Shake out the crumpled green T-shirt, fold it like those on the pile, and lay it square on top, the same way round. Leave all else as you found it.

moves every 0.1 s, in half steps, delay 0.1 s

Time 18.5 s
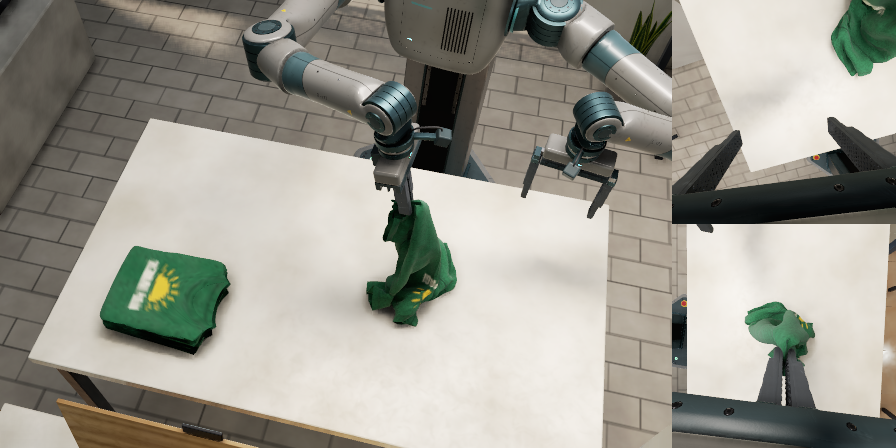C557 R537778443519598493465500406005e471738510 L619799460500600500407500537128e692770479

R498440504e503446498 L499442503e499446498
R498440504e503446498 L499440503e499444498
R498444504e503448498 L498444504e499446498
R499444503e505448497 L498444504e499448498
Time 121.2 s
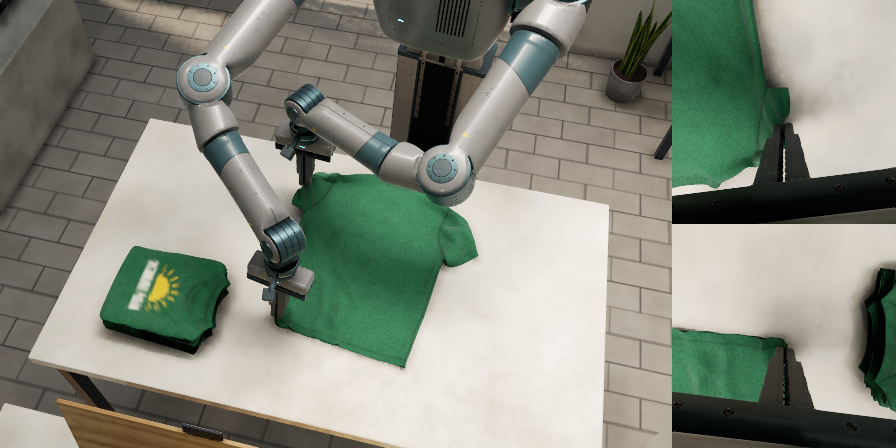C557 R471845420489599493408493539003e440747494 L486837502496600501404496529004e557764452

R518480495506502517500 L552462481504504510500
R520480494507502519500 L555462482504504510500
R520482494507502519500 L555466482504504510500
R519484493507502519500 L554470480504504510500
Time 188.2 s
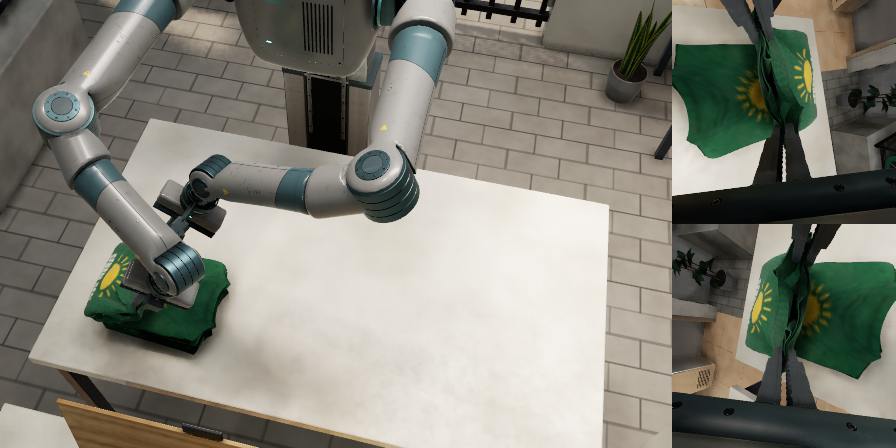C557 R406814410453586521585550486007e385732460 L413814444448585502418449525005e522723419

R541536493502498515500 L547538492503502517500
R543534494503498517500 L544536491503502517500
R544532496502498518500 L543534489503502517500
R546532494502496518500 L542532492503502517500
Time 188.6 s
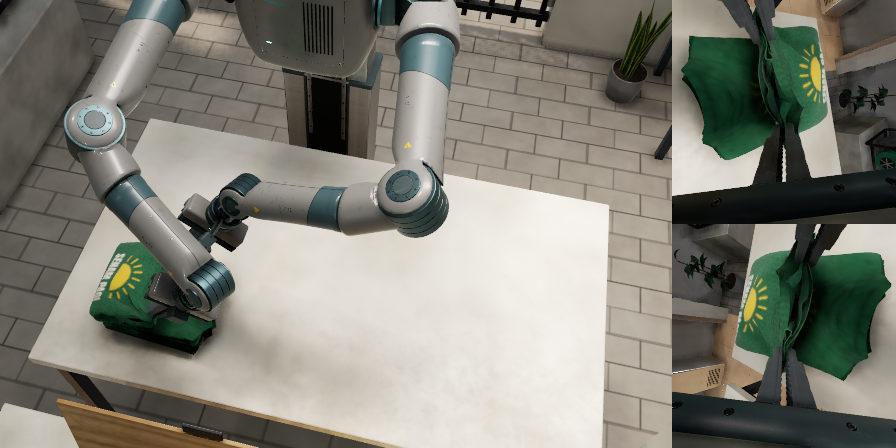C557 R413821409445580523580558488007e397735455 L420820443440580504423441525005e534733417

R543530494502496518500 L542532495503502517500
R537526495502496515500 L537528498502502515500
R528520496502498511500 L529522498503502512500
R516510499 L519514500
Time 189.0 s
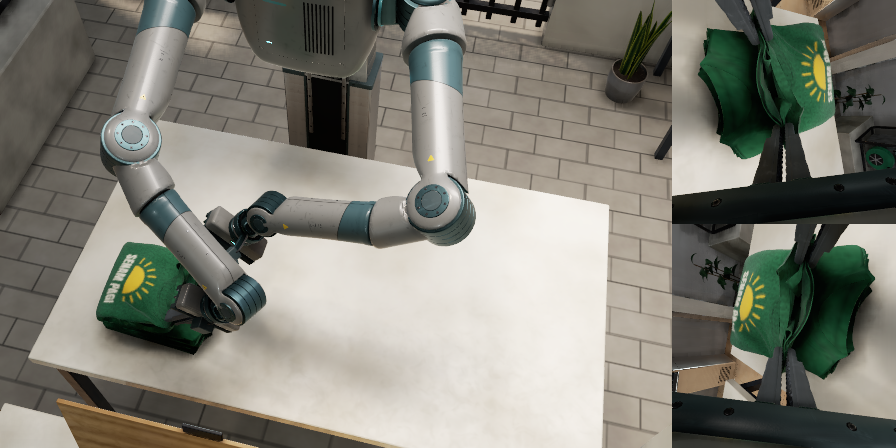C557 R420826407437574523575566491007e411741453 L427826441433574506429434524005e547742418

R506504501499500503500
R499500503
hold
hold
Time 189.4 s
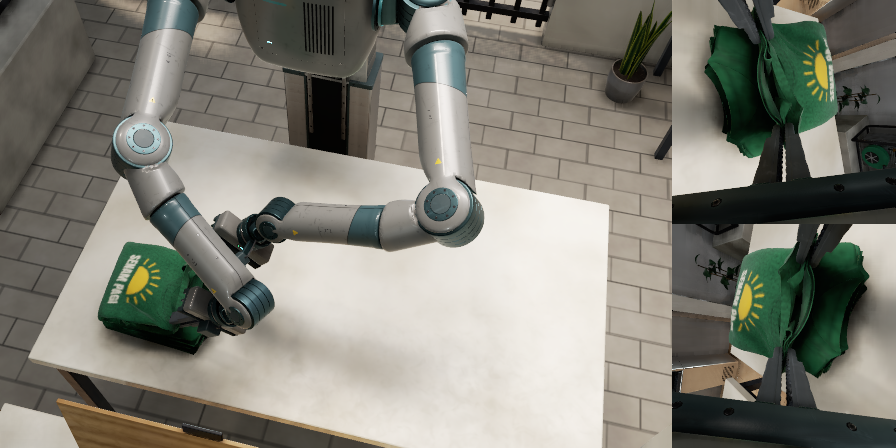C557 R421827407436573523574567491007e415743452 L429827441432573507430432524005e551745419

hold
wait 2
R498498504 L495498503
hold
R497500502
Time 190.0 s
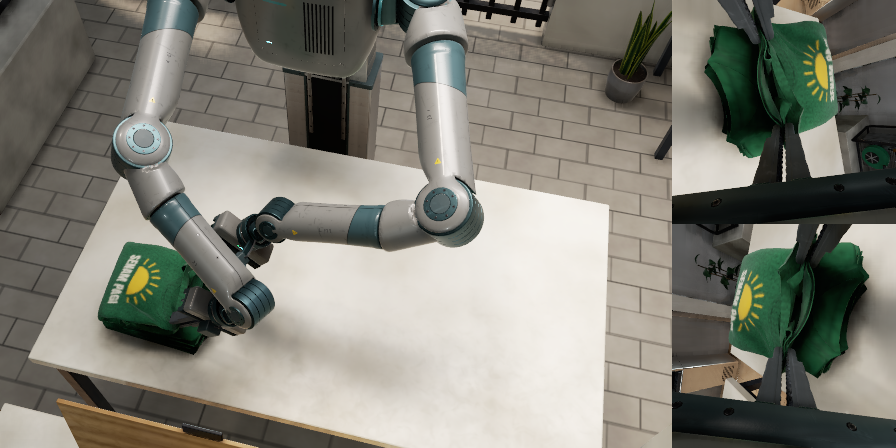C557 R421827407436573523574567491007e415743452 L429827441432573507430432524005e551744419

R497498502501500502500
hold
R499498503
hold
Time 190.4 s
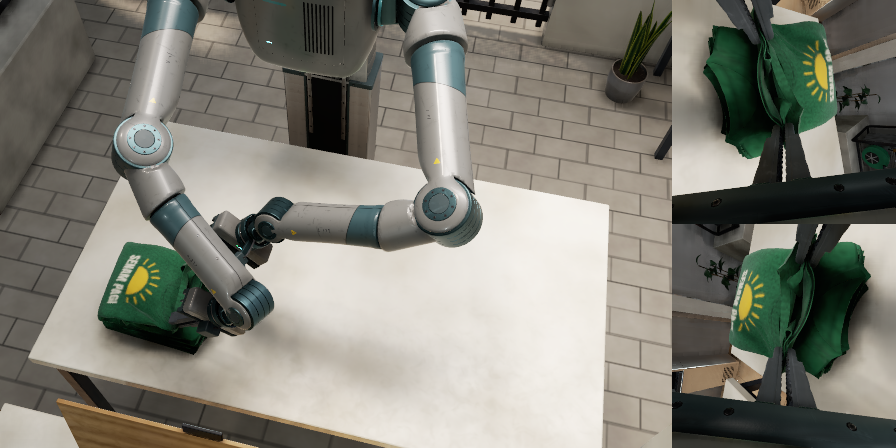C557 R421827407436573524573568491007e416743452 L428827441432573507430432524005e550744419

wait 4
L499500503
R502500503501500502500 L502502503499500503500
R505504504500500504500 L505506504502500506500
R508508505501498509500 L508508505502502511500
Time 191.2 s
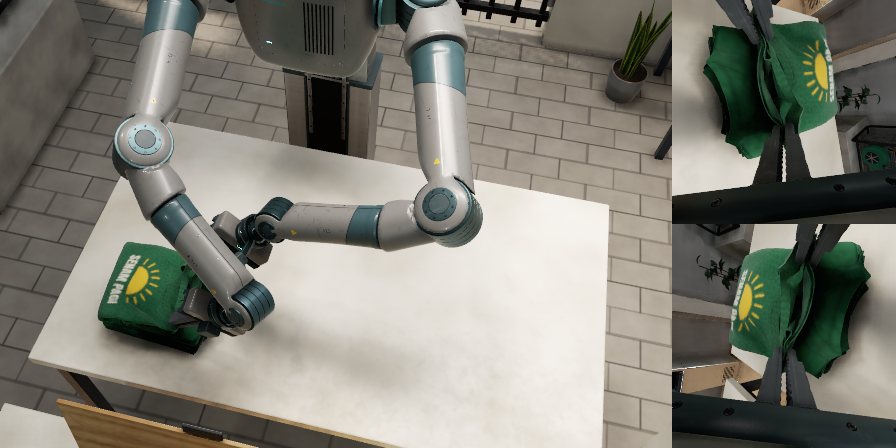C557 R421827407435573524573568491007e416743452 L428827441432573507430432524005e551745419

R509512504501498513500 L511512502502502515500
R508514502503498517500 L513514501503502517500
R510514501503498517500 L513514501503502517500
R511512502503496517500 L511512502503502517500
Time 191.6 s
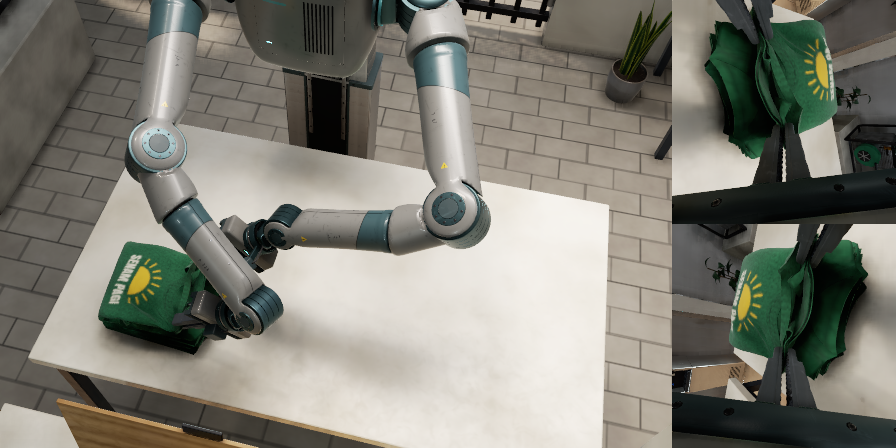C557 R422829407431568524569572493007e423747452 L430829441427568509436427523005e556750421

R511510502502496518500 L509512504503502517500
R509508504502496515500 L508510505502502515500
R507504503500498512500 L507506503503502512500
hold
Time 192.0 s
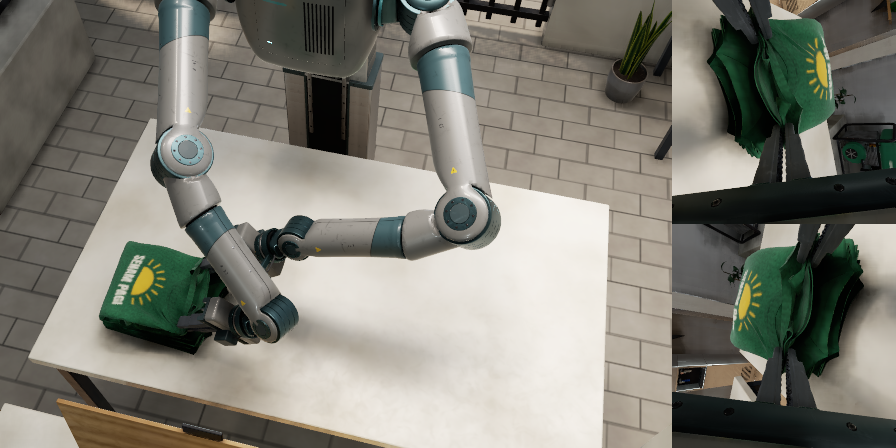C557 R424832407424560525561579495007e433752454 L432832441421560511443421522005e561755423

L500502504499500503500
R499500503500500500500
hold
hold
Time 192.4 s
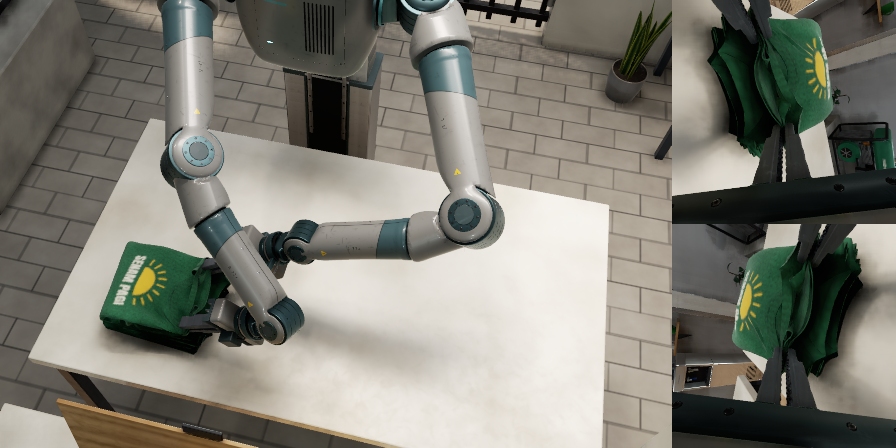C557 R425832407422558525559581496007e436753454 L432832441419558511445419522005e563757424

hold
R499496503500500500514 L499496503500500500515
R499494503500500500521 L498494501500500500523
R504494502501500497500 L502494499501500497500
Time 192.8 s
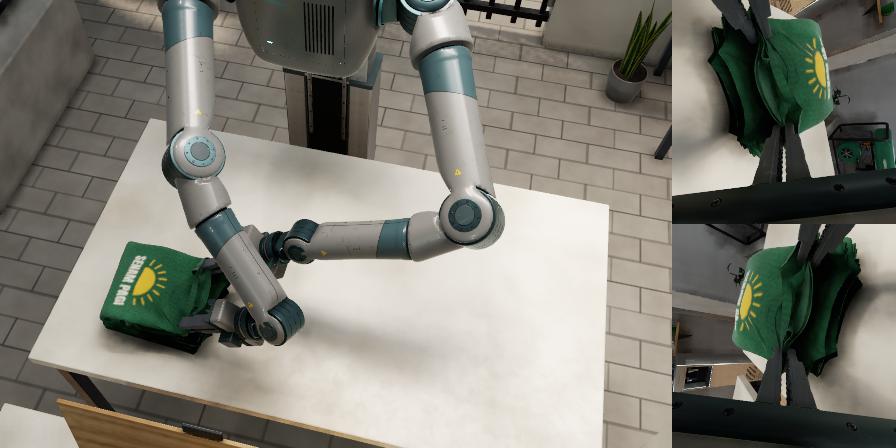C557 R424831406422557525558581496014e437753454 L432832441419557511446419522013e563757424

R506496501500500496500 L503496498500500496500
R513492499500500493503 L512494497498500494500e496472490
R522490498500500493500 L524492497497500492500e505464490
R534490498499500491500 L533490496497498492500e512460490
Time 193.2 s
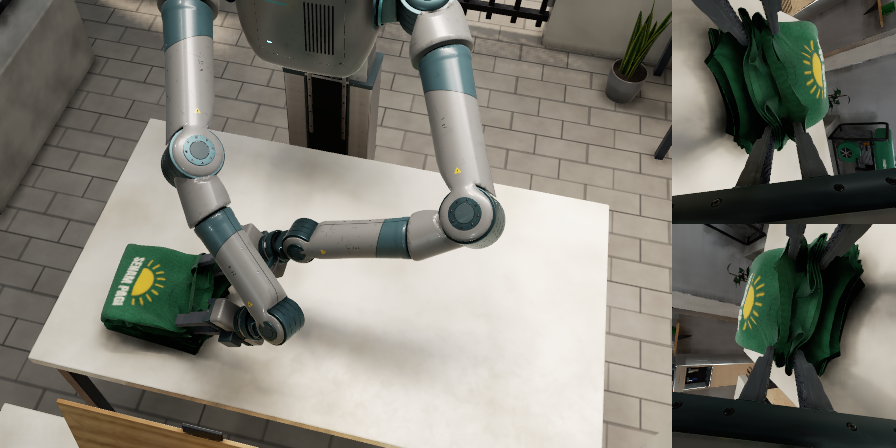C557 R425831406423559525560580495030e436752454 L433831440420559511445420522028e563755423

R542490495497500488500 L541488493498498489505e514454489
R546486494496502486500 L545486493496498486500
R546482494497502483500 L549484495497498483500
R547480496495502482500 L549482495495498482497
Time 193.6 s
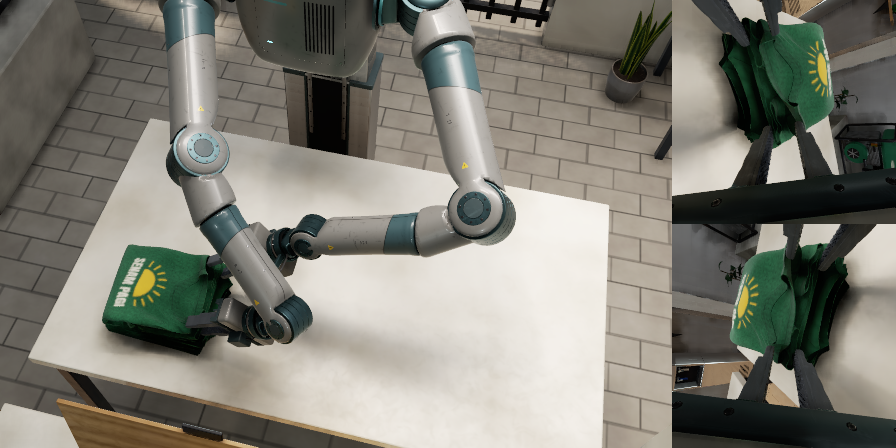C557 R432829404427563524564576494030e439750454 L439829439423563510440423523033e566749422

R544476496495502482500 L548480493497498481500
R543470497494504480500 L545474493496498479500
R538466497496504479500 L541470490496498479500
R526472500497502483500 L527474495497500483500
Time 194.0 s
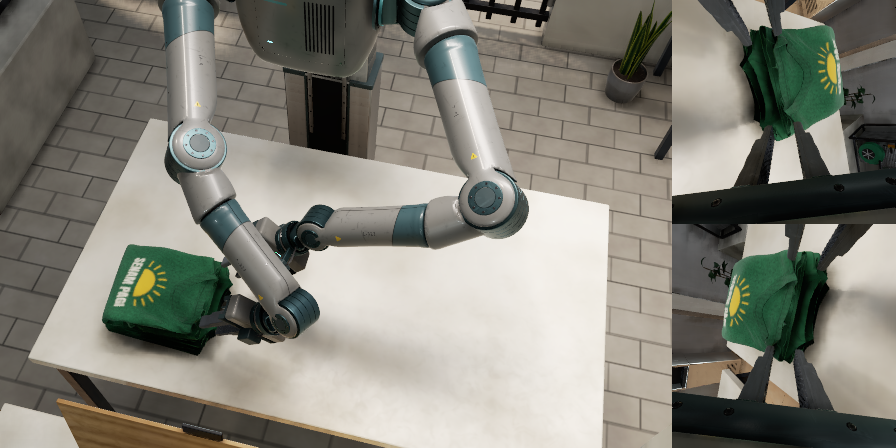C557 R440826403434571524572569492030e438746452 L447826437430571507432431524030e569740420

R513482501
hold
hold
hold
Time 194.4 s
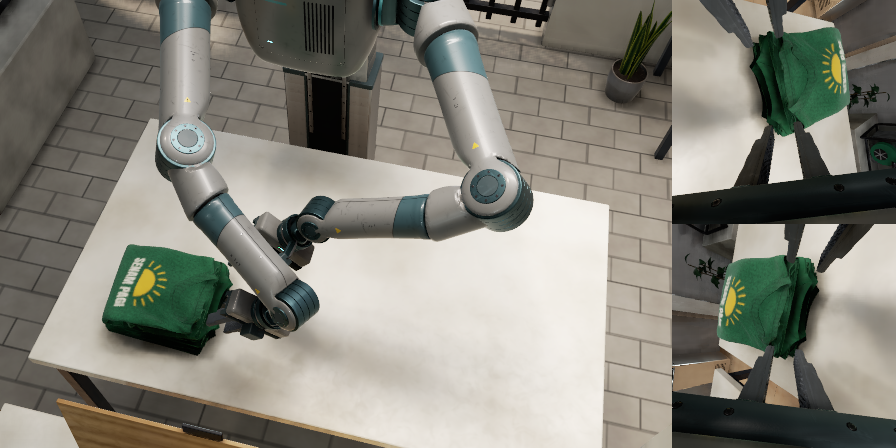C557 R443822402440576523576564490030e435743451 L451823436435576506427436525030e569732419

hold
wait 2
R496498505e509496499
hold
hold
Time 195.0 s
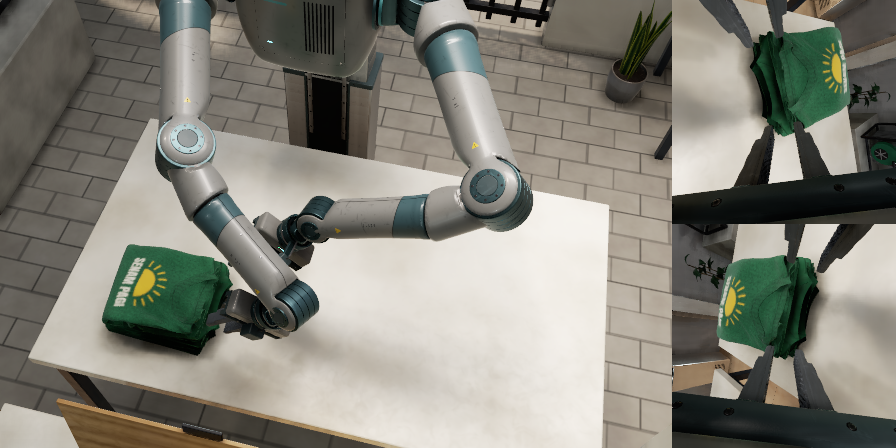C557 R443822402440576523576564490030e435743451 L451823436435576506427436525030e568732419

hold
hold
R497484502498500494520 L500484507498498494519
R496470500497502488540 L499470510497498488540e473460491
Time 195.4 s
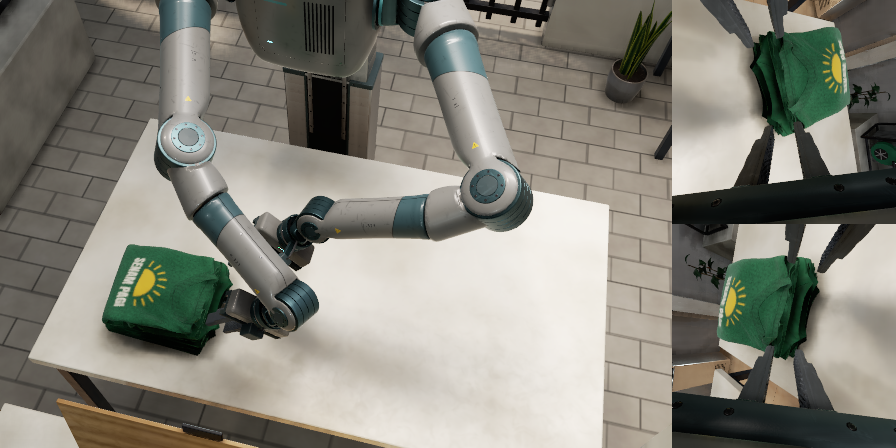C557 R443822403440576523576564490030e435742451 L451823436435576506427436525030e568732419

R493450500494502480540 L496450517496498479540e455432486
R490438499492504472540 L493438523495496473540e434410482
R485430498490504469540 L489436528494496468540
R479432497490504466500 L485440528493496467500
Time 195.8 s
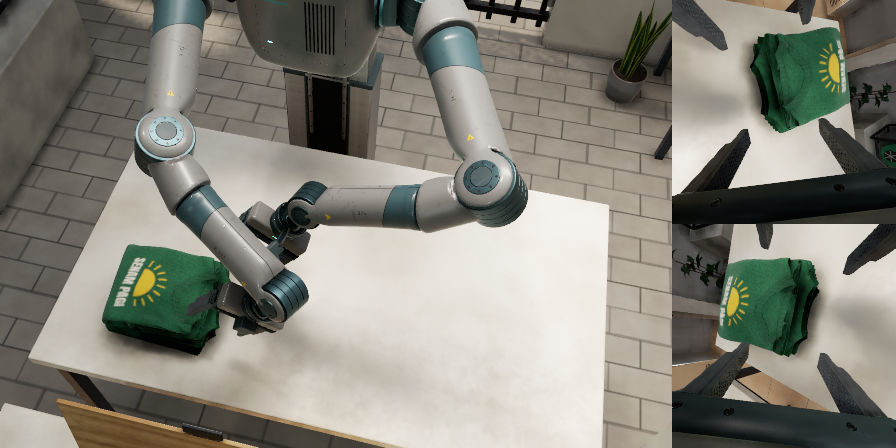C557 R443816402447582521582556488110e425736450 L451816438443582503421444525110e563724417

R468440499490504466500 L475448532492496465500
R456446502490504466500 L465454534492496465500
R444452509490504466500 L451460538492496465500e350418514
R434454516491504468500 L442466539493498467500e345428524
